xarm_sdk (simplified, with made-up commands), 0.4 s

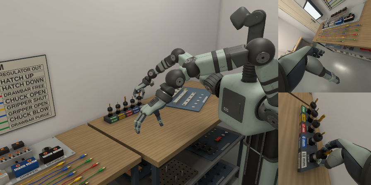R 343 -712 949, 0 1 -100, 93 -37 0, 26, tips 11 20 104, 20 59 105, 5 58 105, -8 34 52. L 570 72 1155, 0 0 -100, -100 0 0, 81, tips 13 10 103, 18 -89 104, 3 -89 105, -11 -90 102. Base. Camera 848 796 1579, -30 -89 -35, -94 33 -3
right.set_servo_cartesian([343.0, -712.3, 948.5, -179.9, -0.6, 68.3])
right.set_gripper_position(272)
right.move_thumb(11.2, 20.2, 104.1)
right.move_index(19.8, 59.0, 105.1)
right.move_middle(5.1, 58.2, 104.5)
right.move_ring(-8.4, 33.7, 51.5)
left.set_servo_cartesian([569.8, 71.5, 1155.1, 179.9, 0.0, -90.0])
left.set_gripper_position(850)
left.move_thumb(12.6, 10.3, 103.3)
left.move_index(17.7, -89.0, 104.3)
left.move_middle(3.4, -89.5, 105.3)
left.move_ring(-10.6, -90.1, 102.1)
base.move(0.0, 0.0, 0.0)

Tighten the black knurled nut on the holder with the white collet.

right.set_servo_cartesian([342.9, -712.5, 949.5, -179.6, 0.2, 15.0])
right.set_gripper_position(134)
right.move_thumb(13.9, 24.6, 103.2)
right.move_index(19.7, 56.5, 104.1)
right.move_middle(4.9, 55.4, 104.0)
right.move_ring(-8.4, 34.7, 48.2)
left.set_servo_cartesian([570.0, 71.7, 1155.0, 179.9, 0.1, -90.0])
